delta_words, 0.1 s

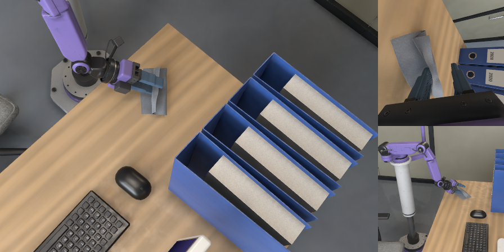R -8 1019 490, 86 50 -3, 50 -87 -2, 42. Camera 1066, 8 94 34, 100 -9 0

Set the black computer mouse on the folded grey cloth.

R left 5 tipleft 2
